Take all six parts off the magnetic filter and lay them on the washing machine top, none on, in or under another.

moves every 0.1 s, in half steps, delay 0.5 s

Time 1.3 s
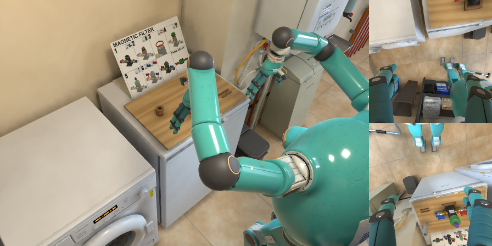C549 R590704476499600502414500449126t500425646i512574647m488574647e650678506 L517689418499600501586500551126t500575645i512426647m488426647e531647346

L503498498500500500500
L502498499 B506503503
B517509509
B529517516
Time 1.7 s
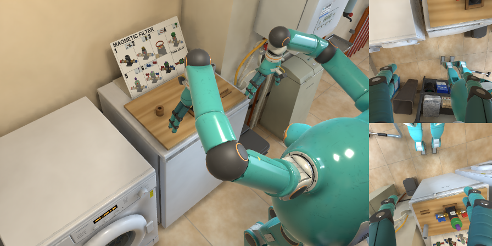C549 R589705477500600500414500449126t500425646i512574647m488574647e650680505 L516691420500600500586500551126t500575645i512426647m488426647e532645347

B538523521
B546527525
B551530527
B555532529
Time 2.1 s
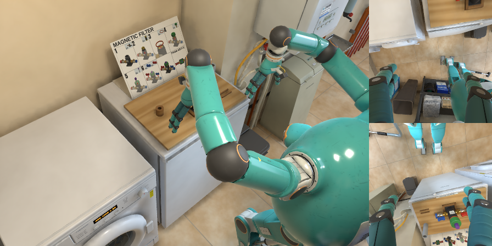C549 R587705478500600500414500448126t500425646i512574647m488574647e647679507 L515690419499600500586500552126t500575645i512426647m488426647e529645348

B554532529
B551530528
B545527525
B537522520
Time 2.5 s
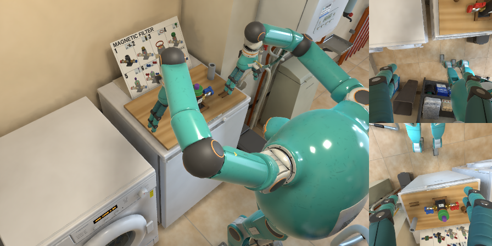C549 R561705484500600500418500442126t500425646i512574647m488574647e619679517 L493691421500600500582500558126t500575645i512426647m488426647e514645350

B526515514
B515509509
hold
hold
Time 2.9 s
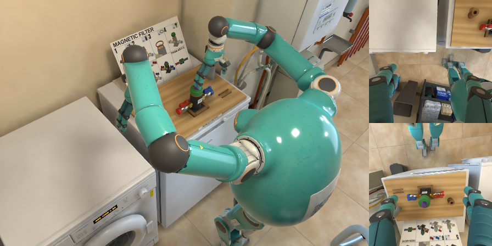C549 R531705490500600500423500436126t500425646i512574647m488574647e587679527 L468691421500600500577500564126t500575645i512426647m488426647e496645352

hold
hold
hold
hold
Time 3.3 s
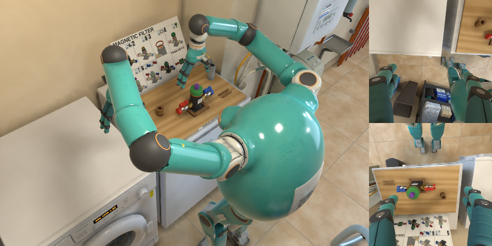C549 R520705491500600500425500433126t500425646i512574647m488574647e575679530 L460691420500600500575500567126t500575645i512426647m488426647e489645352

hold
hold
hold
hold
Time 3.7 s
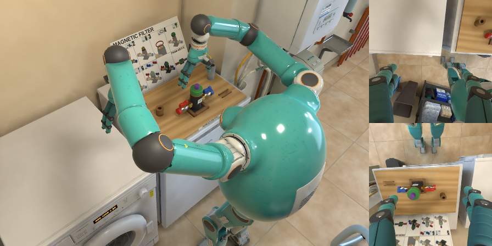C549 R521705491500600500425500433126t500425646i512574647m488574647e576679530 L461691420500600500575500567126t500575645i512426647m488426647e490645352

E495501
E474503
E447507
E426509
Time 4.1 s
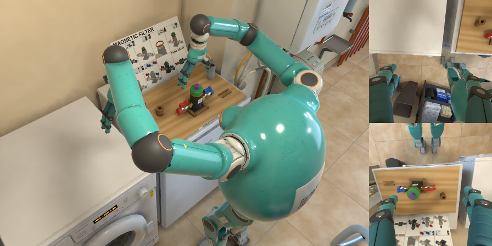C549 R521705490500600500425500433126t500425646i512574647m488574647e576679530 L461691420500600500575500567126t500575645i512426647m488426647e490645352

E426510
E447507
hold
hold
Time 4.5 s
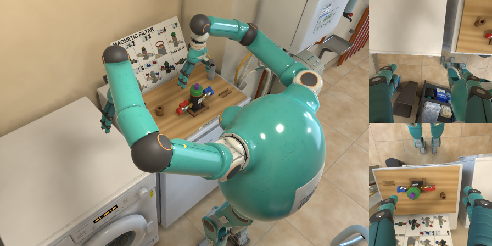C549 R521705491500600500425500433126t500425646i512574647m488574647e576679530 L461691420500600500575500567126t500575645i512426647m488426647e490645352

hold
hold
hold
hold
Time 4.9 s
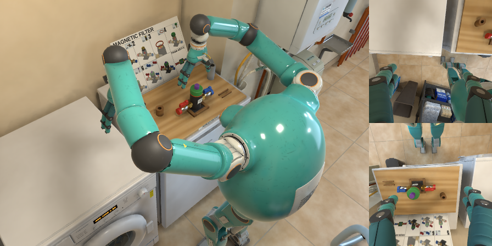C549 R521705491500600500425500433126t500425646i512574647m488574647e576679530 L461691420500600500575500567126t500575645i512426647m488426647e490645352

R506504511493508501500t500503500i500497500m500497500e519498513 L504522486500492500500t500497500i500504500m500504500
R514510520487514500500t500512500i500489500m500489500e537494527 L509546472500484500500t500488500i500512500m500512500
R515510521487514500500i500488500m500488500e540494527 L510548474500482500500t500488500i500512500m500512500
R512508518488512502500t500510499i500489499m500489499e533500522 L509542480500484500500t500490500i500511500m500511500
R511508517490512500500t500507499i500490499m500490499 L509538480500486500500t500493500i500511500m500511500
R514510517490512500500t500506500i500489500m500489500 L509538482499488498500t500494500i500511500m500511500e448598483
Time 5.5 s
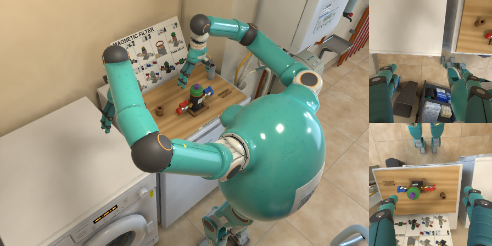C549 R521705491500600500425500434126t500425646i512574647m488574647e577679531 L461691419500600500574500567126t500575645i512426647m488426647e489647350

R514508517487514500500t500506500i500488500m500488500 L510542484499484498500t500494500i500511500m500511500e430634500
R519512526483520501500t500506500i500494500m500494500 L516560485500474500500t500494500i500511500m500511500e447634502
R525516534477524500500t500507500i500495500m500495500 L523572487498466501500t500493500i500511500m500511500e474600493
R532520539473528501500t500508500i500496500m500496500 L531572500497464500500t500492500i500511500m500511500e491552492
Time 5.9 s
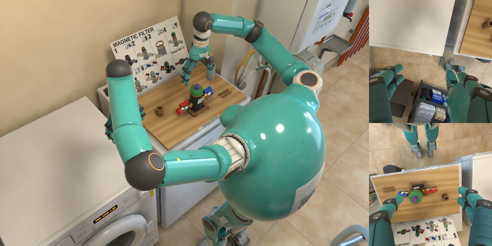C549 R524707495499600490419493442105t500438646i512560647m488560647e584679536 L463701414500600500565500576105t500562646i512440647m488440647e483659343

R530520540476528502500t500499500i500498500m500498500 L534562516499466498500t500491500i500512500m500512500e502510496
R524518532480522501500t500506501i500491500m500491500 L526546525500472500500t500491500i500512500m500512500
R515510521486516501500t500502500i500499500m500499500 L520528528500478500500t500491500i500512500m500512500
R512510518488514502500t500505500 L517522527500482500500t500492500i500511500m500511500e504446512
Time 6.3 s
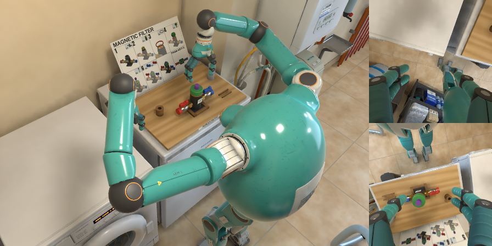C549 R528710499496598480412487454086t500445645i512549646m488549646e593684541 L465712411500600501552499585084t500555646i512453647m488453647e472686342

R514510517487512500500 L517520527500482500500t500489500i500506500m500506500e491478518
R516512520487514500500e517508505 L519518539502480499500t500488500i500504500m500504500e465538539
R516514523484516500500 L523518551502478499500t500488500
R517512525483518501500 L524516558500478500500t500497499i500504499m500504499
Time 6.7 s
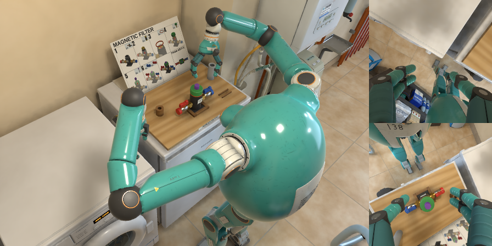C549 R533713506490593465406480473076t500450646i512543647m488543647e604691546 L472724414500600500532500595061t500545646i512467647m488467647e473682342

R521514529481522502500 L530514571500474500500t500499500i500501500m500501500e453552595
R524520532478526502500 L535512588500470500500t500494498i500504499m500504499
R522526534476528502500 L538510598500468500500t500484496i500509497m500509497
R518528532474528500500 L539512602500468500500t500499500i500499500m500499500e478528629
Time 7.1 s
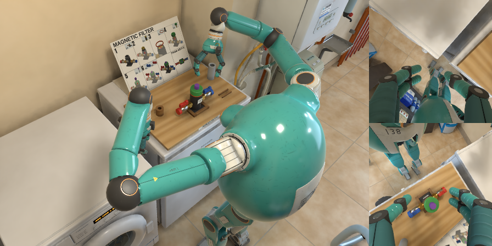C549 R537716511485589457403478487074t500453646i512545647m488545647e612695548 L476729423500600500515500599038t500530646i512475647m488475647e467687351

R514526527473528501500 L538514601500468500500t500502501e490496614
R510526525474528503500 L538514601500466500500e498470602
R506530523476528502500 L538512598503466500500e506458596
R504532520474528500500 L538510601503468500500e513468598
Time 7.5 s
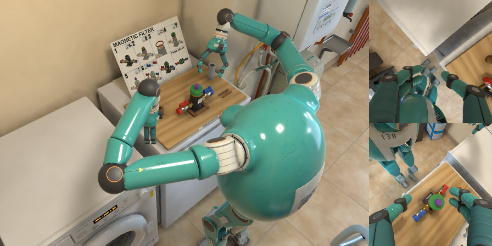C549 R540719516476582448403476506074t500453646i512545647m488545647e625701549 L482731438500600500497500600032t500526645i512478646m488478646e458697375

R500534518474528500500 L536512602502468499500e521492602
R497532518474528503500 L536512602502466499500
R494536515474528503500 L538514598501466502500
R490538510476528502500 L539516599501468502500
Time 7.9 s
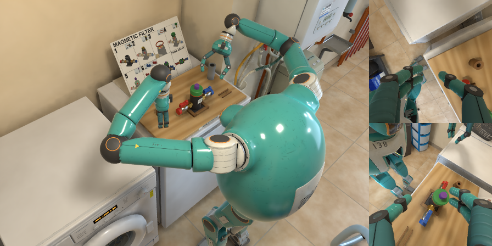C549 R543725522462569439408479533074t500453646i512545647m488545647e635708548 L492734462500600499470501595031t500525645i512476646m488476646e457693399

R485538507476528502500 L543522597503472500500
R481538505476528502500 L545534587502476499500
R481534502478524502500 L540540565502486499500
R486524501484518500500 L533536540
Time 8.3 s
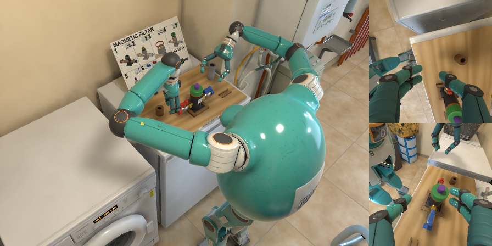C549 R542732526448556436417487555074t500453646i512545647m488545647e643715545 L500737484500600499448501585032t500525645i512476646m488476646e463693421

R492514499490510500500 L519524520
R496506498 L508510507501500502500
R499502498500502500500
R500500500
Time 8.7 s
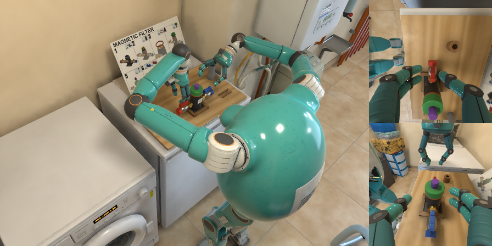C549 R538740527435545438430497571074t500453646i512545647m488545647e647723542 L509744502501600499434501575032t500525645i512476646m488476646e473695438

hold
hold
R490508490 L500514500
R474518477500498500500 L500534500
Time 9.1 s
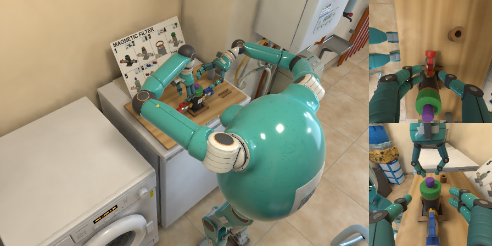C549 R537742527432542440434500575074t500453646i512545647m488545647e648725541 L512747505500600500434500575032t500525645i512476646m488476646e475697441

R466524471e473512501 L500544500502498499500
R467522472 L500540500502498499500
R473518476 L502534499
R478516479 L502530499
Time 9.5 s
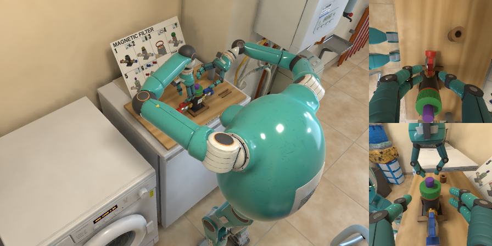C549 R536742527432542440434500575074t500453646i512545647m488545647e647725541 L512748505500600500434500575032t500525645i512476646m488476646e475697441

R487508487501500502500 L500518500
hold
R499500498 L500502500
R500500500i500498500m500498500 Lt500499500i500501500m500501500
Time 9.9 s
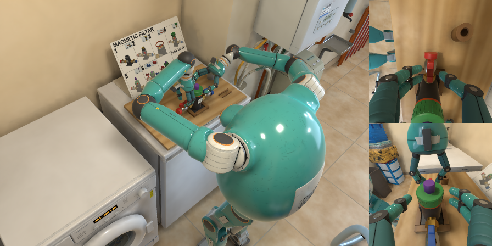C549 R529747521433542439433501574074t500453646i512545647m488545647e642728542 L512756505500600500433500574032t500525645i512476646m488476646e475702440

Rt500503500i500495500m500495500 Lt500495500i500505500m500505500
hold
Rt500504500i500495500m500495500 Lt500495500i500505500m500505500
Rt500504500i500495500m500495500 Lt500495500i500505500m500505500
Rt500504500i500495500m500495500 Lt500495500i500505500m500505500
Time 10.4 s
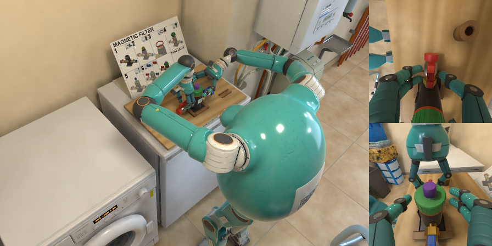C549 R528748519433542439433500574074t500453646i512544647m488544647e640729541 L512759505500600500433500574031t500525645i512476646m488476646e475703440

Rt500505500i500495500m500495500 Lt500495500i500505500m500505500
Rt500505500i500495500m500495500 Lt500495500i500505500m500505500
Rt500505500i500495500m500495500 Lt500495500i500505500m500505500
Rt500501500i500499500m500495500 Lt500501500i500505500m500502500
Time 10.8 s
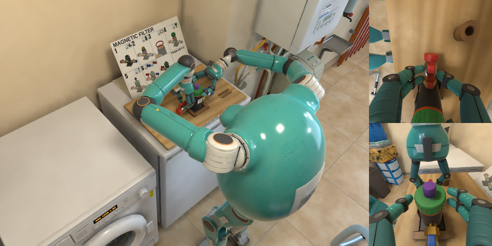C549 R528748519433542439433500574065t500457646i512539647m488539647e640729541 L512759505500600500433500574020t500519645i512482646m488482646e475704440

Rt500505499i500496500m500497500 Lt500495498i500504498m500504498
Rt500512498i500491499m500492499 Lt500489495i500508496m500508496
Rt500519496i500486497m500487497 Lt500482491i500512494m500512494
Rm500486497 Lt500483492m500512495
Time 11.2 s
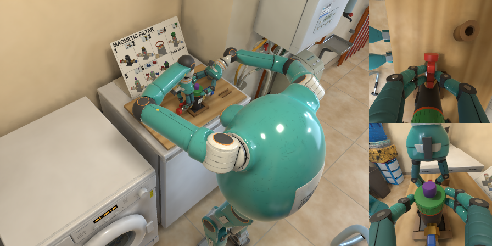C549 R528748519433542439433500574056t500462646i512535647m488534647e640729541 L512759505500600500433500574011t500515646i512487647m488486647e475703440

Rt500519496i500485497m500485497 Li500512495
Ri500485497
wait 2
L500496500
L500494500
L500492500
L500490500
L500490500
L500488500
L500482500
Rt500518496i500485497m500486497 L500480497
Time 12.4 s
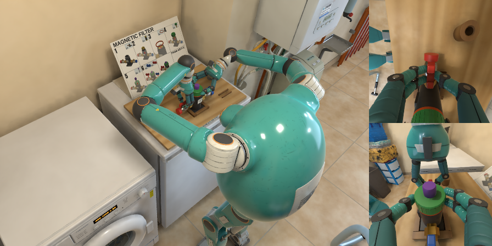C549 R528748519433542439433500574053t500464645i512534647m488533646e641729541 L512759505500600500433500574008t500513645i512488646m488487646e475703440

Rt500518496i500485497m500487498 L500476497
L499466498
L498472501
L500486500
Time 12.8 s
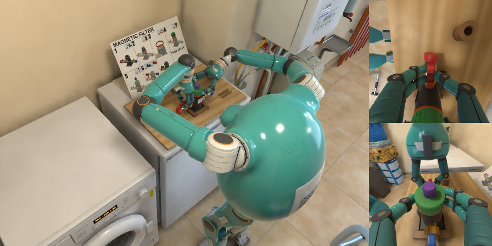C549 R528748519433542439433499574046t500467645i512531646m488530646e641729541 L512756505500600501433500574003t500509643i512489646m488489646e475702440

hold
hold
Rt500517496i500485497m500486497 L492474493
R499500498t500508499i500493499m500493499 L483450483
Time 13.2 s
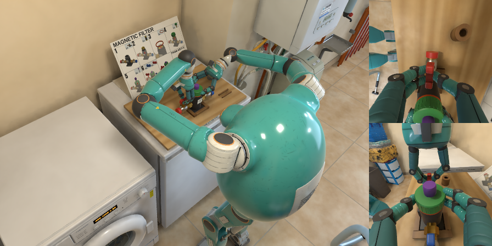C549 R528748519433542439433500574048t500467645i512532647m488531646e641729541 L512751505500600500433500574004t500510643i512489646m488488646e475699440

Rt500501500i500499500m500499500 L460456460
Rt500499500i500501500m500501500 L436482436
Rt500498500i500502500m500502500 L423502421
Rt500497500i500503500m500503500 L422514419
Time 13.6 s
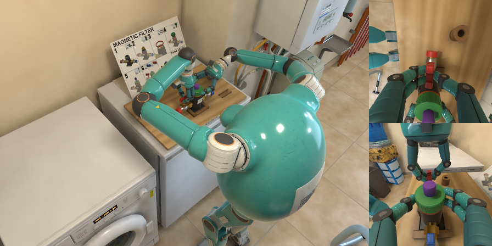C549 R528748520433542439433500574050t500465646i512533647m488532647e641729542 L511748504500600500433500574007t500511644i512487646m488487646e474698440

Rt500492500i500509499m500510500 L422516419
R503500500t500489500i500510499m500513500 L422516419
R518496516t500493500i500507499m500509500 L423518418
R536492532498500501500t500498500m500504500 L423518418
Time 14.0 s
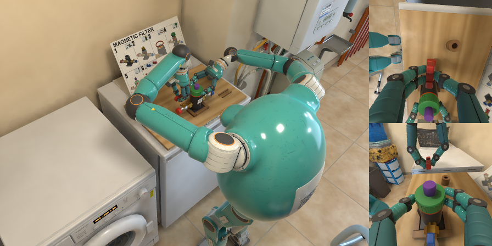C549 R528748520433542439433500574055t500463646i512535648m488534647e641729541 L502742495500600501433500574008t500512644i512487646m488487646e466695426

R548488543497500503500 L424518420
R552488545 L426518421
R552488548497500503500m500499500 L423518421
R551488546 L422518419
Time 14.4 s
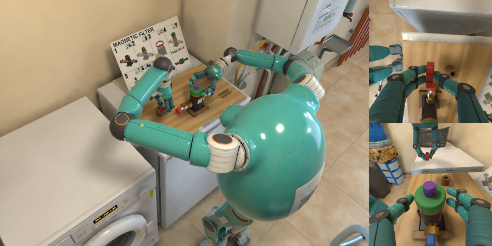C549 R528748520433542439433500574072t500454646i512543647m488544647e642729541 L485746477500600501433500574008t500512644i512487646m488487646e458696405

R549488545497498503500e529482497 L423518421
R549490545t500503500i500496500m500496500e526484497 L423518421498500501500
R549504545497500503500t500511500i500488500m500488500e523496494 L423518421
R547522542497500503500i500488500 L422516419
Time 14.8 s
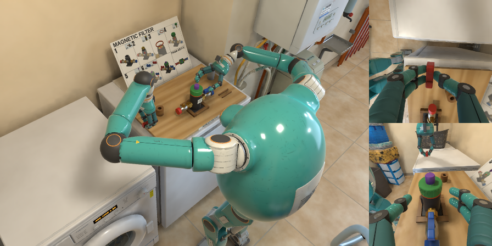C549 R540745530432540439433500574074t500454646i512545647m488546647e650727540 L466750458500600500433500574008t500512644i512487646m488487646e457695383

R532542530498500504500t500511500i500489500m500489500 L423516421
R519558518t500505499i500496499m500496499 L428518424
R509568508497500503500i500497500m500497500 L437534435
R501566502t500506498i500496499m500496499 L454548453
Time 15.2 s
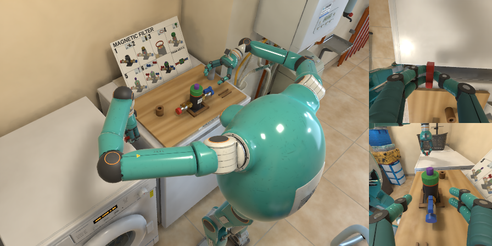C549 R551744540431538438433500574067t500457646i512542647m488542647e656724539 L449754440500600500433500574008t500512644i512487646m488487646e460692367

R492556493t500511498i500492499m500491499 L474562475
R487542487t500503500i500498500m500498500 L490568490
R491522492t500497502i500502501m500502501 L499560498
R496506498t500494502 L500548500
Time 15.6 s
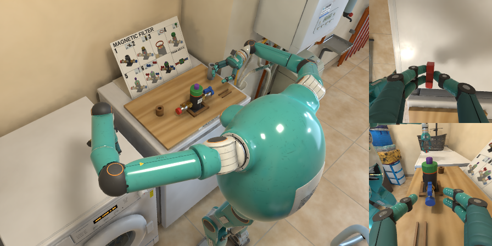C549 R556753544430535438433500574048t500467646i512532646m488532647e657730536 L435758426500600500433500574008t500512644i512487646m488487646e463689357

R500500500m500503500 L500534500
Rt500498500 L500526500
hold
L500504500
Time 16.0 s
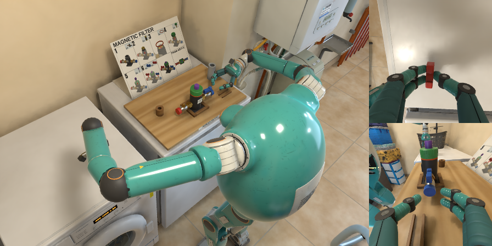C549 R554764543430534437433500574037t500473644i512527646m488527646e654735535 L430771421500600500433501574008t500512644i512487646m488487646e463694357

hold
hold
L500502500t500492497i500507498m500507498
L500504500t500499500i500501500m500501500
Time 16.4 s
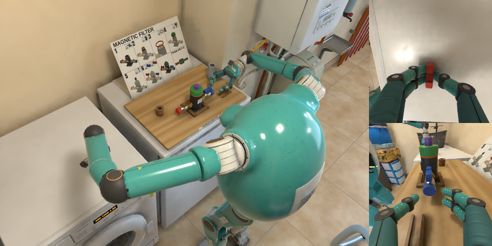C549 R554764543430534437433500574045t500468646i512531647m488531647e654735535 L430778421500600500433500574008t500512644i512487646m488487646e463697358

Lt500501500i500498500m500498500
Lt500502500i500497500m500497500
Lt500503499i500495500m500495500
L500500500t500508500i500491500m500491500
L503476500t500510500i500490500m500490500
